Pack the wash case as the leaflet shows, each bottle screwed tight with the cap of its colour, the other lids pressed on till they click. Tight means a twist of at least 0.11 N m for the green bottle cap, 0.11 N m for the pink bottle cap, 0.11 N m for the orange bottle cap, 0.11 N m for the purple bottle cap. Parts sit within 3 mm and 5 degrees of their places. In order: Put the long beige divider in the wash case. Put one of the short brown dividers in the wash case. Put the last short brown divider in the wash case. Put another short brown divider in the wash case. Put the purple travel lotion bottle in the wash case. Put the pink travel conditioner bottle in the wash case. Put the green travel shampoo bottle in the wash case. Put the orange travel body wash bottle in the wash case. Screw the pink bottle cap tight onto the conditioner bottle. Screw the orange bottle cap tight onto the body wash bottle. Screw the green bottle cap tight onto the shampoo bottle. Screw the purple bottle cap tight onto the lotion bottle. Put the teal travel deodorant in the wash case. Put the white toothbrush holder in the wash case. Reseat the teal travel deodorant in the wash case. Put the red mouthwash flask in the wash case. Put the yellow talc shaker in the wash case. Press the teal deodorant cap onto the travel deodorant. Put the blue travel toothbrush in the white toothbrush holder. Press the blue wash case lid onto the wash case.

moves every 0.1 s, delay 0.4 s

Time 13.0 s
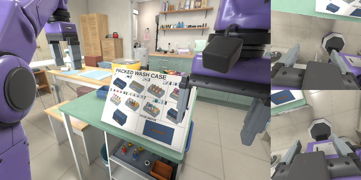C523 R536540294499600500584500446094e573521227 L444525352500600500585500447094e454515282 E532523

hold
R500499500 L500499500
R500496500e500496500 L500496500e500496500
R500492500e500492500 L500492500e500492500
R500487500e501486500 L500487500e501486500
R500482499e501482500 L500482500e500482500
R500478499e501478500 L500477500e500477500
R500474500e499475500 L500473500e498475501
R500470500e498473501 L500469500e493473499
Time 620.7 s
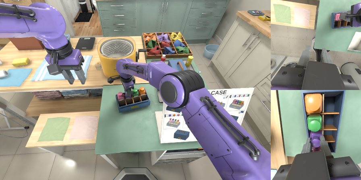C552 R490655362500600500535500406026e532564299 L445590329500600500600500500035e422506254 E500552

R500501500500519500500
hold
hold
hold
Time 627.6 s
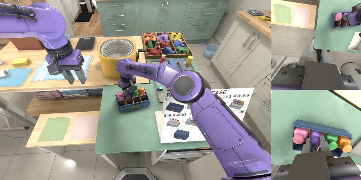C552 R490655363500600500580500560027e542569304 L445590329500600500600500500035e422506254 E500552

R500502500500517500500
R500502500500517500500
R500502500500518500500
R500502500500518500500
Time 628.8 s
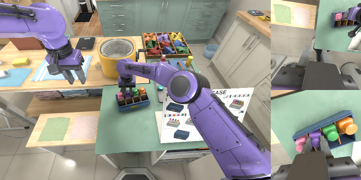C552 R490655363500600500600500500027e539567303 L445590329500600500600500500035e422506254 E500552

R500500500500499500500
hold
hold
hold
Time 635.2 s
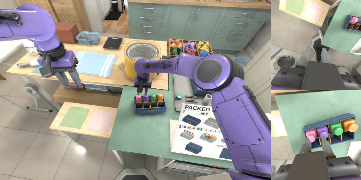C552 R514655362500600500600500496034e555556304 L441590326501600500600499504035e409510254 E500552

R530500495500506500500 B500500524
R530500494500506500500 L501500500 B500500523
R529499494500506500500 L501500501 B500500521
R529500494500505499500e519493496 L502500501 B500500520
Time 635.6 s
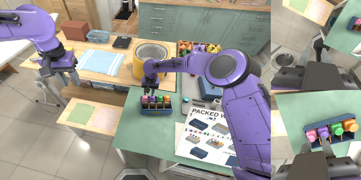C552 R524655361500600500599500489034e562552303 L441591326501600500600499504035e408511254 E500552

R527500494499505500500 L503500502e507497501 B500500519
R526500493499505500500 L503500501500501500500e509496501 B500500518
R524499493500505500500 L503499502e509495501 B500500517
R522500493500505500500 L503499501e508496501 B500500515
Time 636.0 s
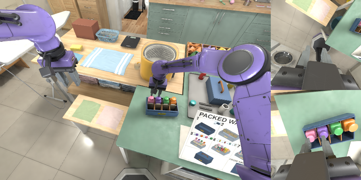C552 R534655359500600500598500482034e568548302 L441591326501600500600499504035e408511254 E500552

R520500493500504500500 L503500501e509496501 B500500513
R518500494500504500500 L503500502500501500500e510496501 B500500511
R517500495500503500500 L504500502e511496501 B500500510
R515500495500503500500 L504500502500501500500e511496501 B500500508
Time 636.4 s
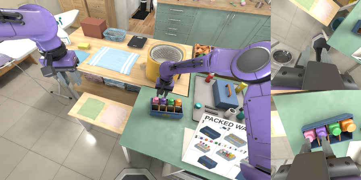C552 R543655357500600500597500476034e574546300 L442590327501600500600499503035e410510254 E500552

R513500496 L504500502e512496501 B500500505
R510500496500502500500 L504499502500501500500e513496501 B500500503
R508500497 L505499502500502500500e513496501
R506500498500502500500 L505500502e512496501
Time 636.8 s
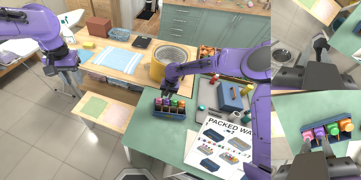C552 R549655355500600500596500472034e578544299 L443591328501600500600499503035e414508254 E500552

R505500498 L504500502e510497501
Le513496500
R502500499 L501500501
hold
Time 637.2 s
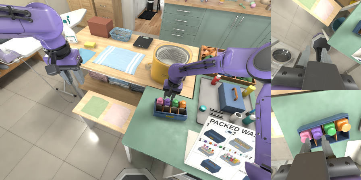C552 R553655354500600500595500470034e580543298 L444590328501600500600499501035e418507254 E500552

hold
hold
hold
R506496501500498500512
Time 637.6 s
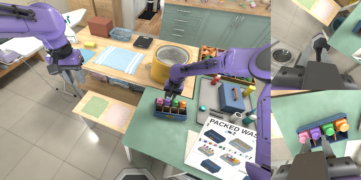C552 R554655353500600500595500469034e580543298 L445591329501600500600499500035e422506254 E500552

R514491501500495500500
R524483502500491500500
R532478503500488500500
R540473505500485500500
R546471507500483500500
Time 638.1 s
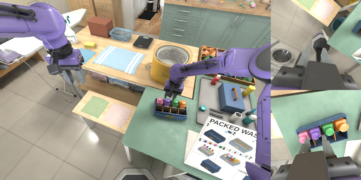C552 R554655353500600500595500469046e581543298 L445591329501600500600499500035e422506254 E500552

R548474506499482499500e534499482
R548478502499482499500
R546486497499481499500
R546492494500480500500
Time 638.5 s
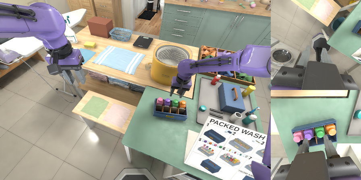C552 R564648354500600500598500482046e589540294 L445591329501600500600499500035e422506254 E500552

R546497491500479500500
R547499490500479500500
R547499490500479500500e529512479
R547499490500479499500e528514479
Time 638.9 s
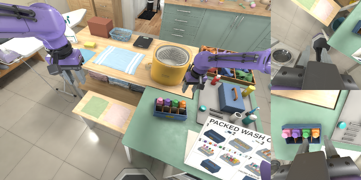C552 R580640355500600500600500504046e600540287 L445591329501600500600499500035e422506254 E500552

R547499491500479499500
R546498491500479499500
R546498490500479500500
R546497489500479500500
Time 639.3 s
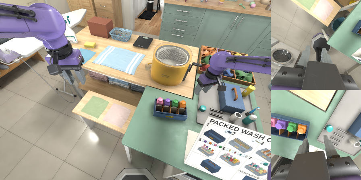C552 R596639352500600500596500529046e610543281 L445591329501600500600499500035e422506254 E500552

R546498489500479500500
R545498489500479499500
R541500489500479499500
R538502488500479499500e513515485
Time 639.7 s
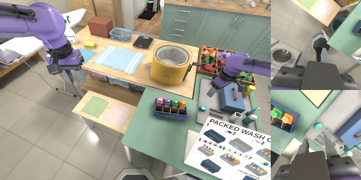C552 R612638349500600500585500552046e619548273 L445590329501600500600499500035e422506254 E500552

R536504487500479499500e512516485
R534505486499479500500e511515486
R534504487500479500500
R534505486500479500500
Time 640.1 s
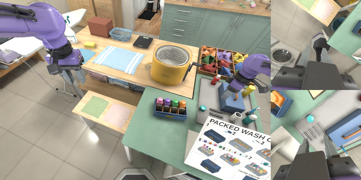C552 R628638345500600501570500572046e624552267 L445590329501600500600499500035e422506254 E500552

R534505486500480499500
R534504486500479499500
R533503487500479499500
R534503488500479500500
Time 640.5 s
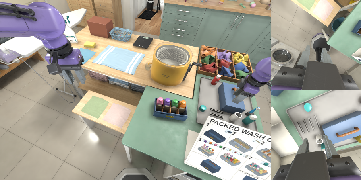C552 R640639341500600500549500587046e628557262 L445590329501600500600499500035e422506254 E500552

R533504488500479500500
R533505487500479500500
R533506487500479499500
R533506488500479499500
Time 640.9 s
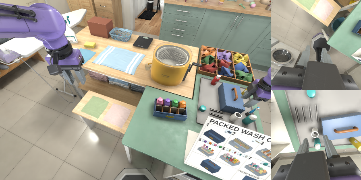C552 R652641336500600500526499597046e631561259 L445591329501600500600499500035e422506254 E500552

R530512489500479500500
R526518490500479500500
R520526492500480500500
R515529494500482499500
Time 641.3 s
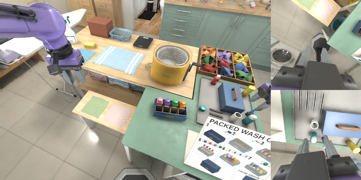C552 R663643332500600500501500600046e631564258 L445591329501600500600499500035e422506254 E500552

R511526495501486499500
R508520496501489499500
R504511498
R502505499500497500500
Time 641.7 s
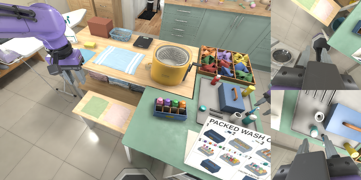C552 R673648328500600500476500597046e631567261 L445591329501600500600499500035e422506254 E500552

hold
hold
hold
hold
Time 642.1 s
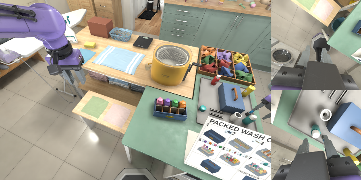C552 R676656327500600501462499593046e630570263 L445591329501600500600499500035e422506254 E500552

R500501500
R500503500
R499505500
R499506500
R499506500
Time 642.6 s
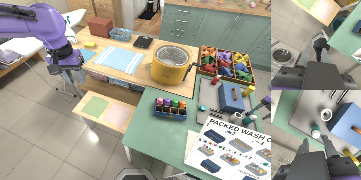C552 R676656327500600500462500592046e630571264 L445591329501600500600499500035e422506254 E500552

R500506500
R500507500
R500507500
R500507500
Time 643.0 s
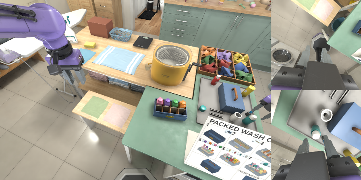C552 R676658327500600500462500592046e629571264 L445591329501600500600499500035e422506254 E500552

R500507500
R500507500
R500507500
R500507500
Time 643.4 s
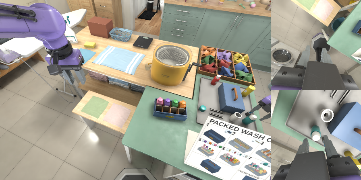C552 R676660327500600500462500592046e629572265 L445591329501600500600499500035e422506254 E500552

R499507500
R499507501
R499507500
R500507500
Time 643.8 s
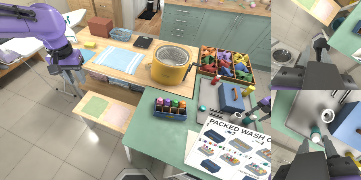C552 R676663327500600500462500592046e628574267 L445591329501600500600499500035e422506254 E500552

R500507500
R500507500
R500506500
hold
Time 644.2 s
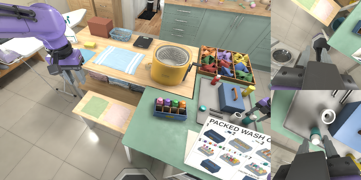C552 R676665327500600500462500592046e628575268 L445591329501600500600499500035e422506254 E500552

R500502500
hold
hold
R499500500500500500460
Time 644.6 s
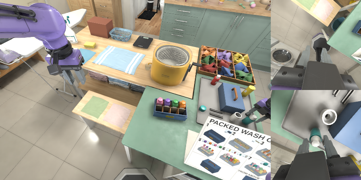C552 R676668327500600500462500592046e627576269 L445591329501600500600499500035e422506254 E500552

R499500500500500500460
R500500500500500500460
R500500500500500500490
R500500500500500500490
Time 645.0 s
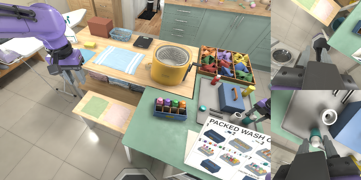C552 R676668327500600501462500592046e627577269 L445591329501600500600499500035e422506254 E500552

R500500500500500500490
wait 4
R500492499
R500483499500501500500
R501470499
R501460499500502500500
R499453499500502500500e509482479
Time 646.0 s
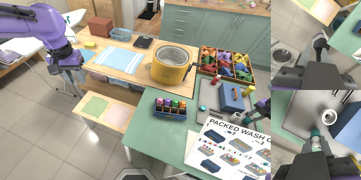C552 R676668327500600501462499592029e627577269 L445591329501600500600499500035e422506254 E500552

R495452501500504500500e508483478
R486460504500509500500e507487481
R476470509499515500500e504489487
R466481512499519500500e502491491
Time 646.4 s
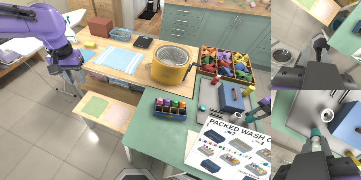C552 R676660327500600501463499593029e629572265 L445591329501600500600499500035e422506254 E500552

R460487515499521500500
R458490516500522500500
R458490516500522501500
R458491515500522501500
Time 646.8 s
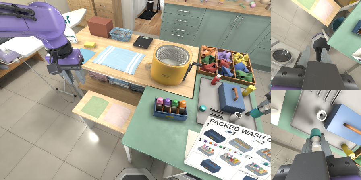C552 R672645328501600501472499596029e631566258 L445590329501600500600499500035e422506254 E500552

R459491515500521501500
R459491516500521500500
R458491516500522500500e494488510
R457491517500522500500
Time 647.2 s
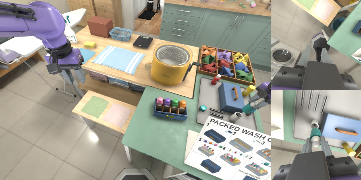C552 R658641334501600500497500600029e631563257 L445590329501600500600499500035e422506254 E500552

R456491517500522501500
R457491516500522501500
R457492515500522500500
R458494513500522500500
